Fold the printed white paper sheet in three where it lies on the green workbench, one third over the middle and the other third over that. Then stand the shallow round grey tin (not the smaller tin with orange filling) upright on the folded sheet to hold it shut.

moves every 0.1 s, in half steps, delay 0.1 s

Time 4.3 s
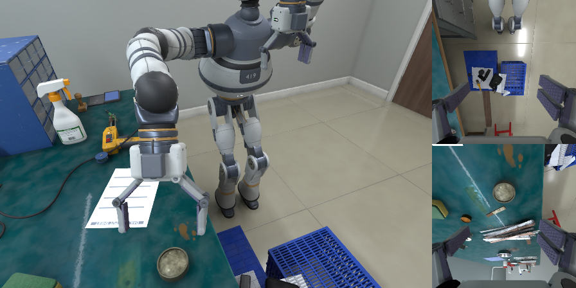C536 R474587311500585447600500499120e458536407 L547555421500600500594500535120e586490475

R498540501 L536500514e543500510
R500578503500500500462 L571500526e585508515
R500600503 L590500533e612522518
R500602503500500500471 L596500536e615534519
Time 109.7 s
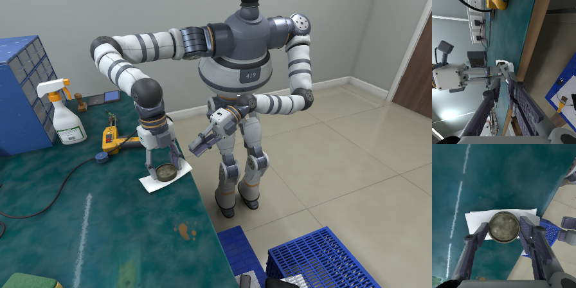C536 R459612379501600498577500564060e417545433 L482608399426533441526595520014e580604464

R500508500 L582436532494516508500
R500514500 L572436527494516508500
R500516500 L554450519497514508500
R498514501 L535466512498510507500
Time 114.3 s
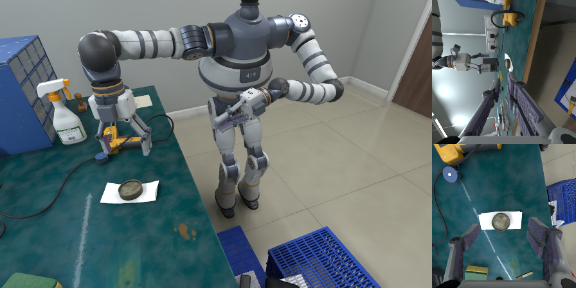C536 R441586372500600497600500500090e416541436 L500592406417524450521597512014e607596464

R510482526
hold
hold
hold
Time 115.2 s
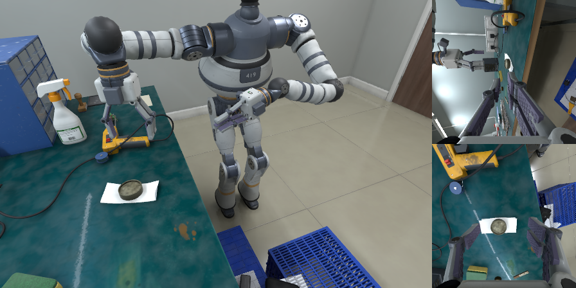C536 R443581378500600498600500500090e414541438 L500592406417524450521597512014e607596464

L500500500500500500540
L500500500500500500540
L500500500500500500536
hold
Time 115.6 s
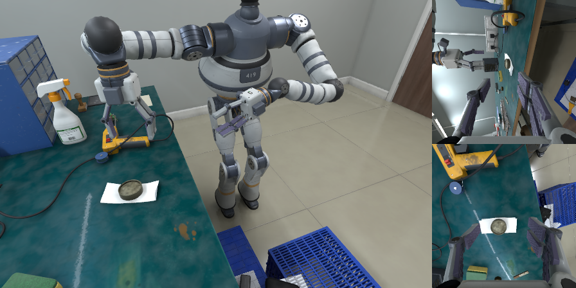C536 R443581378500600498600500500090e414541438 L500592406417524450521597512054e607596464

hold
hold
hold
hold
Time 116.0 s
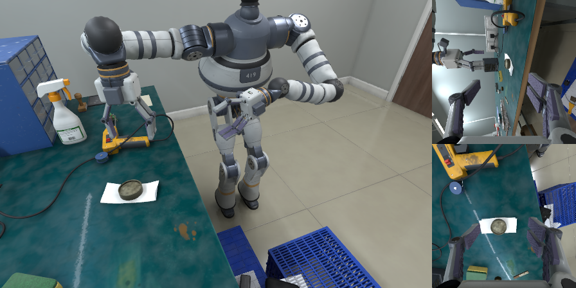C536 R443581378500600498600500500090e414541438 L500592406417524450521597512090e607596464

hold
hold
hold
hold
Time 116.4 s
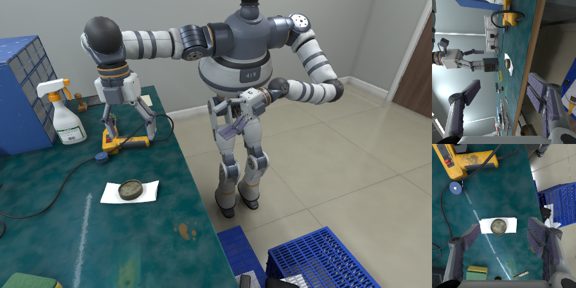C536 R443581378500600498600500500090e414541438 L500592406417524450521597512090e607596464

hold
hold
hold
hold
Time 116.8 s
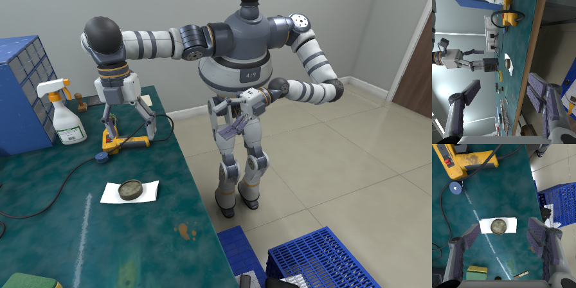C536 R443581378500600498600500500090e414541438 L500592406417524450521597512090e607596464

done
